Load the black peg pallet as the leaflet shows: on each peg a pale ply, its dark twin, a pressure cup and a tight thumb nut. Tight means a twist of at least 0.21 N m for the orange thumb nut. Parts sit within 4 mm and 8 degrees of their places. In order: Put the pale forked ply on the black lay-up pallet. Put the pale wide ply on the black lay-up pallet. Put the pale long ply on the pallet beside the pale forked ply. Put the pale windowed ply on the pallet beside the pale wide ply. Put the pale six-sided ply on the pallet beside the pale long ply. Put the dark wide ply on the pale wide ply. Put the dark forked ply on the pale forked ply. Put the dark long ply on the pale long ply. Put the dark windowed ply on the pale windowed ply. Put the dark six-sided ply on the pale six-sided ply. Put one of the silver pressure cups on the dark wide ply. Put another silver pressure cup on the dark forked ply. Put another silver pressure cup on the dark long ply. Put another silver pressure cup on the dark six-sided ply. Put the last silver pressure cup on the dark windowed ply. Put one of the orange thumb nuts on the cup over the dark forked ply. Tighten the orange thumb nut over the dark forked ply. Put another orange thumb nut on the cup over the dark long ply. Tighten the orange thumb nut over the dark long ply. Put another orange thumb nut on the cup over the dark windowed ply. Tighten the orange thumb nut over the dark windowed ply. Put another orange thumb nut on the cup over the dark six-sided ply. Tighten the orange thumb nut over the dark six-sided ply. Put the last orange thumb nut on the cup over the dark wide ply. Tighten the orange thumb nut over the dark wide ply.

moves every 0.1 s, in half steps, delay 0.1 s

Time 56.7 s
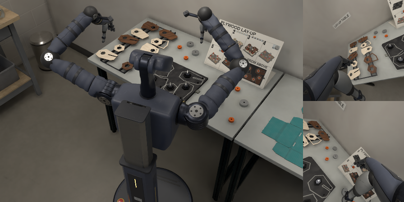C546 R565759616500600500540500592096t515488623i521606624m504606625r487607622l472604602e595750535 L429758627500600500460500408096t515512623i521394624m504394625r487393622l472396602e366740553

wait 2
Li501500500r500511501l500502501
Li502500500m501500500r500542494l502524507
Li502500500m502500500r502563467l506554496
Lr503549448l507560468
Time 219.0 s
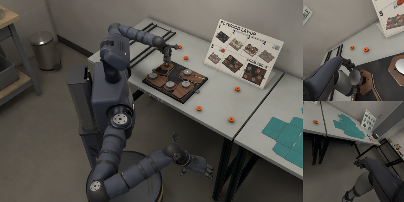C546 R534802425500600500600500507096t515488623i521606624m504606625r487607622l472604602e439768387 L513821643501600501466501406042t515485624i524429625m506428626r490457556l478458551e436774662

hold
hold
L500500500
L502506500500500502500
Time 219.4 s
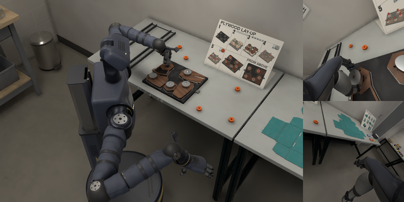C546 R534802425500600500600500507096t515488623i521606624m504606625r487607622l472604602e439768387 L513823643500600500465500406042t515485624i524429625m506428626r490457556l478458551e436774662

L504514502502500504500
L502516502
L500514500
L500508500
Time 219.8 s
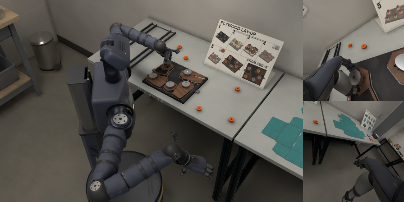C546 R534802425500600500600500507096t515488623i521606624m504606625r487607622l472604602e439768387 L514826644498600501466500406042t515485624i524429625m506428626r490457556l478458551e437774663

L500502500
hold
hold
L500512500
L500522500
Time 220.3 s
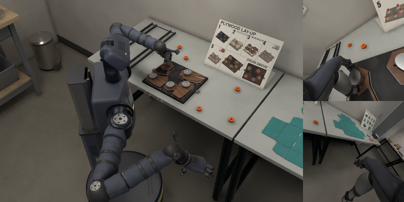C546 R534802425500600500600500507096t515488623i521606624m504606625r487607622l472604602e439768387 L514828644498600501465500406042t515485624i524429625m506428626r490457556l478458551e438774663

L500516500
Lm500512496
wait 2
Lt500490499i500504499m500506498
Lt500499500i500499500m500500501
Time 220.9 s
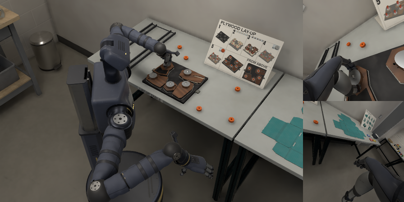C546 R534802425500600500600500507096t515488623i521606624m504606625r487607622l472604602e439768387 L514830644498600501465501406043t515486625i524429625m506428626r490457556l478458551e438774663

L500498500500498500500t500501500i500498500m500498500
L500494500t500502500i500497500m500497500
L502474498t500503500i500497500m500497500
L510452496500502500500t500507500i500491500m500491500r500501502l500501501
L533442481500508500500t500504499i500491500m500491499r500503503l501503503
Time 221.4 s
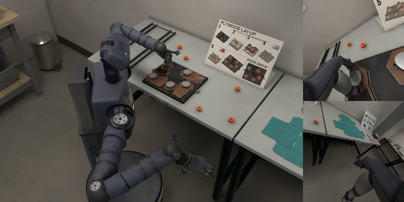C546 R534802425500600500600500507096t515488623i521606624m504606625r487607622l472604602e439768387 L514826643498600501466501406050t515489625i524425625m506424626r490457556l478458551e439773663

L561448465500512500500t500501500r500501505l500501504
L586470454500516500500r500501503l500501503
L600490446500520500500r500500502l500499504
L602500444500520500500t500499500i499499500r500500502l501501504e607480479
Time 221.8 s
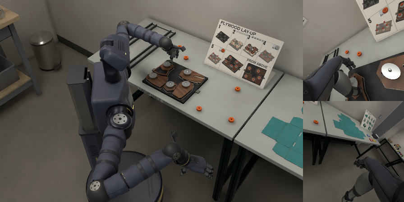C546 R534802425500600500600500507096t515488623i521606624m504606625r487607622l472604602e439768387 L529817635498600501456500410061t515492624i524417625m506416625r490459561l478460555e459770662

L600500444498520498500r500500502e597476474
L600498444498520498500r500500502l501501502e593484468
L600498444500520498500r500500502e590490462
L600502444500520498500r500500502l500500501e584492458
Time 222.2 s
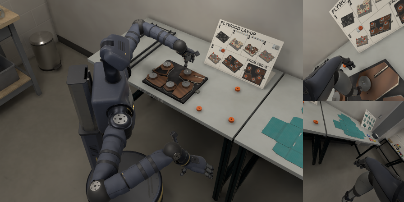C546 R534802425500600500600500507096t515488623i521606624m504606625r487607622l472604602e439768387 L552817623498600501443500418060t515491624i523416625m506415625r490459563l479461559e480766655

L600502446500520498500r500500502e578494455
L600500446500520498500e574496451
L602498444500520498500e572496445
L602500444498520498500e568498441
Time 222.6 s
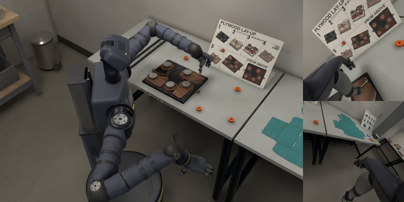C546 R534802425500600500600500507096t515488623i521606624m504606625r487607622l472604602e439768387 L574817611499600501431500427060t515491624i523416625m506415625r490459565l479461560e498765643

L600500446498520498500
L602500446500520498500
L602500446500520498500
L600500446500520496500
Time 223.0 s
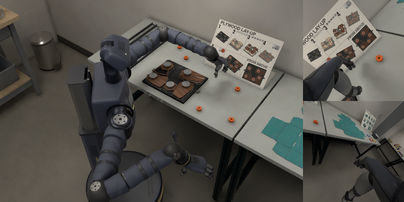C546 R534802425500600500600500507096t515488623i521606624m504606625r487607622l472604602e439769387 L597817598498600500421499439060t515491624i523416625m506415625r490459566l479461560e513766627

L596506448500518496500e548508414
L576528461500514498500
L551548476500510498500
L526552491
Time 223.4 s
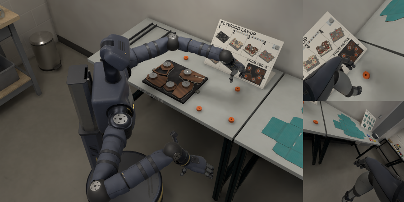C546 R534802425500600500600500507096t515488623i521606624m504606625r487607622l472604602e439768387 L616821588499600500414499449060t515491624i523416625m506415625r490459566l479461560e522770610

L510540500
L502522504
L498508502
hold
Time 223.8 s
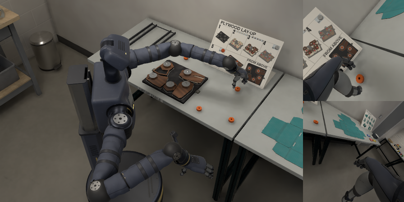C546 R534802425500600500600500507096t515488623i521606624m504606625r487607622l472604602e439768387 L618828587499600500413499450060t515491624i523416625m506415625r490459566l479461560e523773609

hold
L500518504t500496500i500504500m500504500
L498534504t500495500i500505500m500505500
L498536502t500495500i500505500m500505500
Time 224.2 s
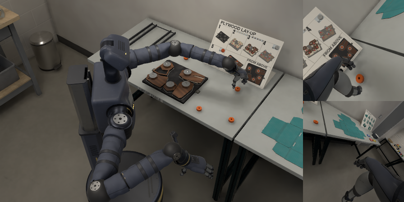C546 R534802425500600500600500507096t515488623i521606624m504606625r487607622l472604602e439768387 L618830587500600500413500450056t515489624i523418625m506418625r490459566l479461560e523775609

L500528500t500496500i500505500m500505500
L500520500t500496500i500504500m500505500
L498516500t499500500i501500500m500500501
Lt500495500i500503500m500502500l500500499
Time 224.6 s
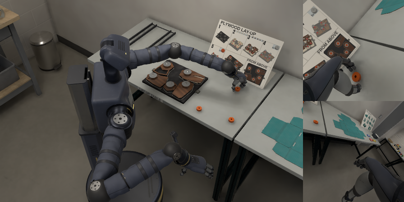C546 R534802425500600500600500507096t515488623i521606624m504606625r487607622l472604602e439768387 L618836587500600500413500450046t515484624i523423625m506423625r490459566l479461560e523778609

L500502500t500498500i500501500m500501500l501500500
Lt500496499i500502500m500503499
Lt500501500i500499500m500501500
Lt500497500i500504500m500504500
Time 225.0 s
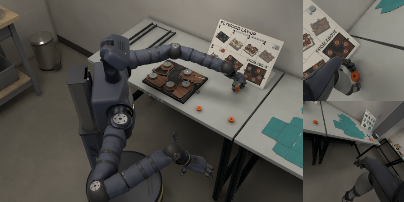C546 R534802425500600500600500507096t515488623i521606624m504606625r487607622l472604602e439768387 L618837587500600500413500450040t515480624i524425625m506425625r490459566l479461560e523778609

Lt500496500i500505500m500504500
Lm500505500
Lt500496500i500505500m500505500
Lt500497500i500505500m500504500
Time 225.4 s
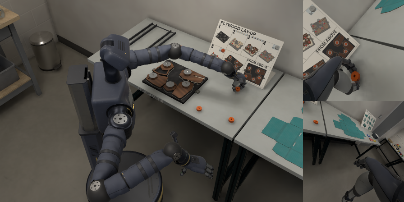C546 R534802425500600500600500507096t515488623i521606624m504606625r487607622l472604602e439768387 L618837587500600500413500450031t515477624i524431625m506431625r490459566l479461560e523778609

Lt500497500i500505500m500505500
Lt500501500i501500500m500505500
Lt499500500i500501500m499500500
Lt500492499i499503499m500501499l500500499
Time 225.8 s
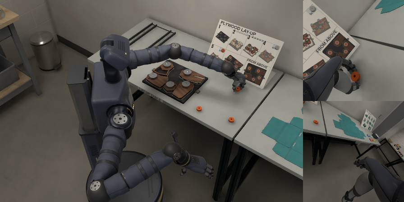C546 R534802425500600500600500507096t515488623i521606624m504606625r487607622l472604602e439768387 L618837587500600500413500450028t515477624i524433625m506435626r490459566l479461560e523778609

Lt501485497i499507498m500504498r500500497l500500497
L500494500t501487497
L500470500t501488497i499507498m500506498r500500497l501500497e498478504
L500442500t501488497i499508498r500500497l501499498
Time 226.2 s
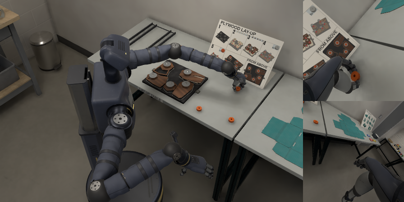C546 R534802425500600500600500507096t515488623i521606624m504606625r487607622l472604602e439768387 L618836587500600500413500450025t515474624i524434625m506434625r490459563l479461557e523778609

L494416502502496500500m500507498l501499498
L480404509500488500500t501487497r500500497l500500498
L449420524500470500500t501486496l500500498
L418450542500450500500t502484496i498509498m499507497r500499497l500500498e472460555
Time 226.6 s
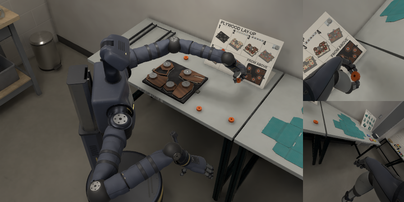C546 R534802425500600500600500507096t515488623i521606624m504606625r487607622l472604602e439768387 L612816590500600500420500440025t515474624i524434625m506435625r490460559l479460554e520767614

L398476552500436500500t502483496m499508497l500499498e467472559
L388494555500428502500e468488553
L386502555500428502500r499499498l500499499e470498549
L388502555500428502500e468498547
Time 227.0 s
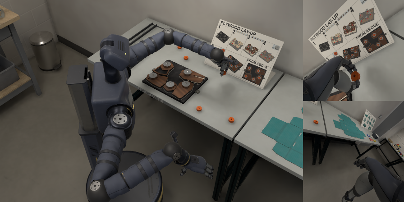C546 R534802425500600500600500507096t515488623i521606624m504606625r487607622l472604602e439768387 L589813601502600500459501409025t515474624i523434625m506435625r490458557l479459552e513763627

L386502557500428504500e466478541
L384502557500426504500e462456538
L386500555500426502500e456450538
L388502555498428502500e451448536
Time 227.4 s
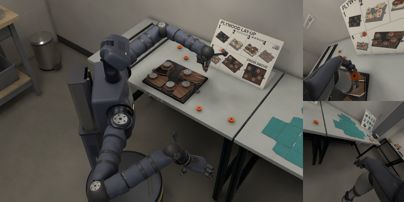C546 R534802425500600500600500507096t515488623i521606624m504606625r487607622l472604602e439768387 L564813613502600501513500401025t515474624i523434626m506435625r490458556l478459551e504756636

L396510550498434504500e451454532
L412518544500444504500e457466526
L445532526500464504500e477488515
L478538511500484502500
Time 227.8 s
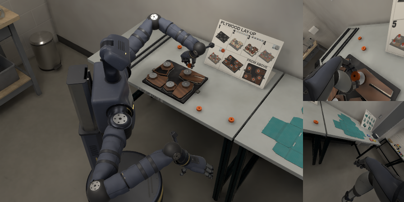C546 R534802425500600500600500507096t515488623i521606624m504606625r487607622l472604602e439768387 L546815621501600501549500413024t515474624i523434626m506435625r490458556l478459551e496749641

L496526502
hold
L498502500500500502500t500483495r500499500
hold
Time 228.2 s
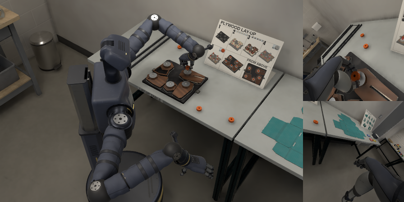C546 R534802425500600500600500507096t515488623i521606624m504606625r487607622l472604602e439768387 L545820622500600501552500415024t515474624i523434626m506435625r490458556l478459551e495750642

hold
hold
L500506500500500498500
L498510500500500496500
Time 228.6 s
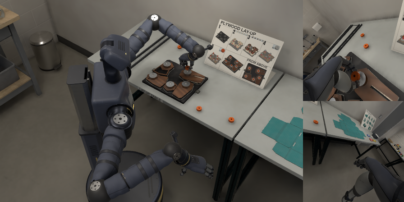C546 R534802425500600500600500507096t515488623i521606624m504606625r487607622l472604602e439768387 L545821622500600501552500415024t514474624i523434625m506435625r490457556l478459551e495750642

L498512500
L500514500
L500514500
L500512500
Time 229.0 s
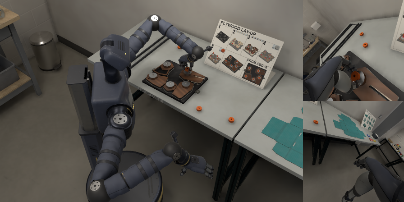C546 R534802425500600500600500507096t515488623i521606624m504606625r487607622l472604602e439768387 L544824622501600501552500415024t514474624i523434625m506435625r490457556l478459551e495752643

hold
hold
L500500500500522500500
L500500500500548500500
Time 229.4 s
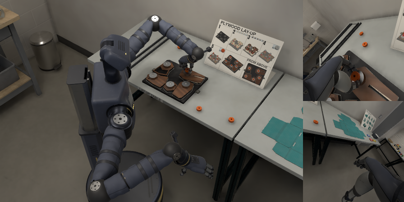C546 R534802425500600500600500507096t515488623i521606624m504606625r487607622l472604602e439768387 L544824622501600501546500411024t514474624i523434625m505435625r490457556l478459551e495752643

L500500502500576500500e465492524
L500500502500600500500
L500502500500608500500
L500502500498610502500e412550560
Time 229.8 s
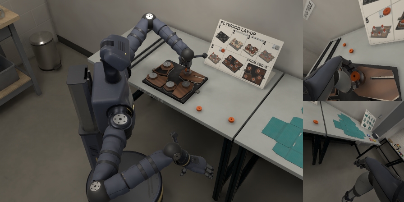C546 R534802425500600500600500507096t515488623i521606624m504606625r487607622l472604602e439768387 L545824622501600500489500401024t515474624i523434625m505435625r490457556l478459551e488751648

L500502500500610502500
L500502500500608500500
L500500500500604500500
L500500500500600498500
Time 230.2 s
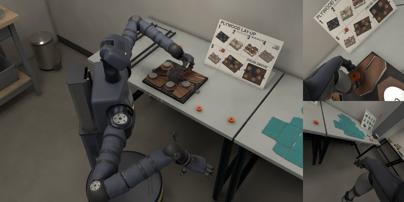C546 R534802425500600500600500507096t515488623i521606624m504606625r487607622l472604602e439768387 L545824622499600500414499449024t515474624i523434626m505435625r490457556l478459551e462764661

L500500500498592498500
L500500500498582500500
L500502500498578500500
L500500500498578500500
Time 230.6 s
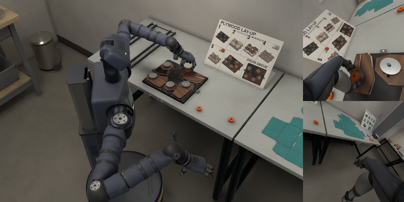C546 R534802425500600500600500507096t515488623i521606624m504606625r487607622l472604602e439768387 L545824622500600500401499513024t515474624i523434626m505435625r490457556l478459551e450770663

L500500500498576500500
L500502500500576500500
L500500500500580500500
L500500500500582500500
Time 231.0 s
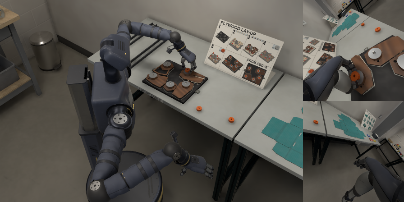C546 R534802425500600500600500507096t515488623i521606624m504606625r487607622l472604602e439768387 L545824622499600500425499566024t515474624i523434626m505435625r490457556l478459551e453769662

L500502500500586500500
L500502500500598500500
L500502500500608500500
L500500500500610500500
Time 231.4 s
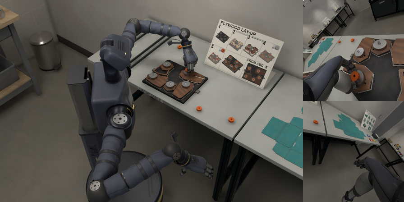C546 R534802425500600500600500507096t515488623i521606624m504606625r487607622l472604602e439768387 L545825621500600500478500598024t515474624i523434626m505435625r490457556l478459551e464767661

L500500500500610500500e596488460
L500502500500612500500
L500500500502612500500e584484450
L500500500502610500500
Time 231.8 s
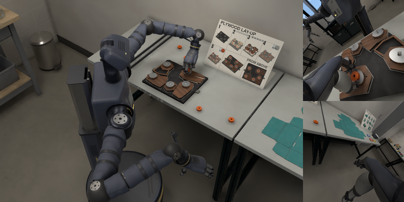C546 R534802425500600500600500507096t515488623i521606624m504606625r487607622l472604602e439768387 L545825621500600499558501581024t515474624i523434626m505435625r490457556l478459551e484765653

L500500502502610500500e556488458
L500500502502612500500
L500500500502606498500e529480473
L500500500502592498500
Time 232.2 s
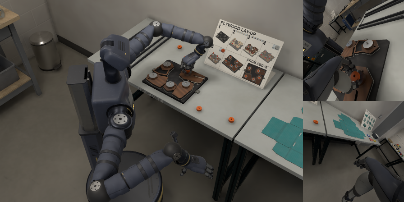C546 R534802425500600500600500507096t515488623i521606624m504606625r487607622l472604602e439768387 L545825621500600499599500511024t515474624i523434626m505435625r490457556l478459551e497762644

L500500502504570500500
L500500502502536500500
hold
L500500502502502498500
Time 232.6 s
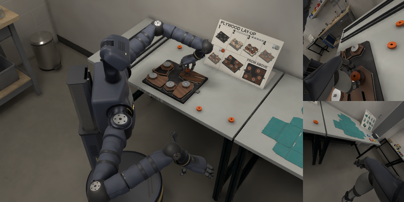C546 R534802425500600500600500507096t515488623i521606624m504606625r487607622l472604602e439768387 L544825621499600499595500470024t515474624i523434626m505436625r490457556l478459551e499760642

hold
hold
L500500502500498500500t500490498i499506499m500504499
L500500502500494500500t500498500i500501500m500501500
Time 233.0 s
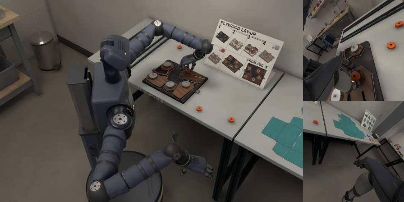C546 R534802425500600500600500507096t515488623i521606624m504606625r487607622l472604602e439768387 L544825621500600500595500470025t515474624i523434626m505435625r490457556l478459551e499760642

L500500502500480500500t500501500i500499500m500499500
L500500500500462500500t500502500i500497500m500498500
L500502500500432500500t501503500i500496500m500497500e490506508
L500502502500404498500t501504500i500494500m500494500r500501501l500501501
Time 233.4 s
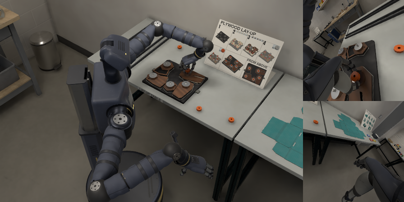C546 R534802425500600500600500507096t515488623i521606624m504606625r487607622l472604602e439768387 L545825621500600500600500501031t514477624i523431626m505433626r490457556l478459551e498761642

L500500502500390498500t501503500r500502504l500501504e467512529
L500498500498388500500t500501500m501496500r500501503l500501503
L500498500498390500500r500501507l501501506e444506540
L500500500498390500500l501501504
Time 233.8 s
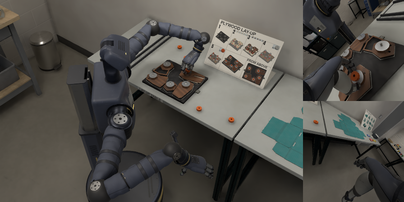C546 R534802425500600500600500507096t515488623i521606624m504606625r487607622l472604602e439768387 L545825622500600501574500568038t515480624i523427626m506427626r490459560l478460555e492763648

L500498498500388498500l501501504
L498498500500388498500r500500502e404508546
L498498500498390498500l500500501
L500500500498390498500
